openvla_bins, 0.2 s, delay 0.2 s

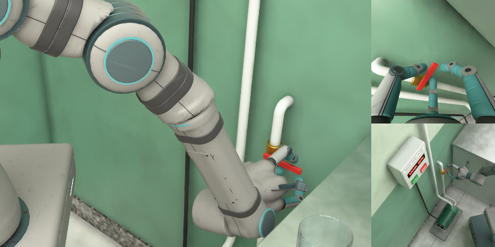R 237 109 1190, 63 -20 75, -16 91 38, 38, tips 0 -28 179, 25 15 179, -25 14 179. Camera 1431, 2 -85 -53

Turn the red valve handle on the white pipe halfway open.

128 128 128 128 128 128 34 128 127 127 126 128 128 130 127 127
